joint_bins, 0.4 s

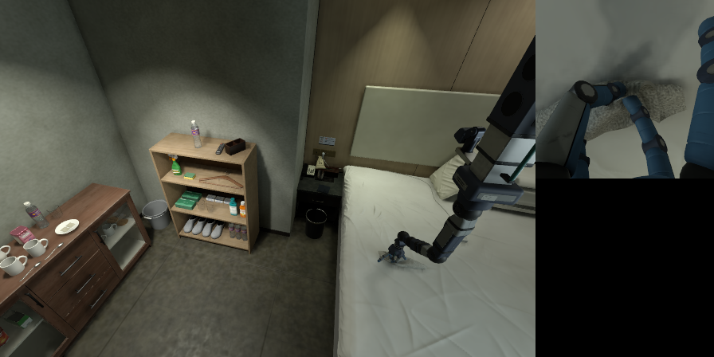R joints -18 -6 75 0 -69 2, 219 71 35, 0 0 -100, 96 27 0, 1, tips 0 -9 146, 96 0 142, 0 8 146, -98 0 142. Torso joints 488. Base. Camera -953 763 1529, 79 14 -60, 17 -99 0

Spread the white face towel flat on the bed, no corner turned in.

128 128 128 128 128 128 74 128 113 131 136 128 122 128 148 134 125 128 125 128 128 128 128
